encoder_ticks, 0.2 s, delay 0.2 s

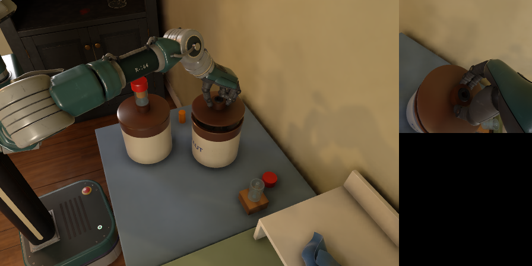R joints -16 134 20 93 113 -55 33, 564 -340 972, 0 0 -100, 98 -18 0, 34, tips 15 22 124, 25 71 125, 6 71 125, -10 43 56, -22 42 51. Torso joints 446. Camera 200 -848 1491, 35 59 -72, 87 -50 1
1866,3570,2279,3101,3330,1426,2419,34,15,22,124,25,71,125,6,71,125,-10,43,56,-22,42,51,446

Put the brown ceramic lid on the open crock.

1867,3570,2277,3106,3327,1429,2424,19,18,40,120,22,62,123,6,62,122,-10,43,56,-21,42,51,446
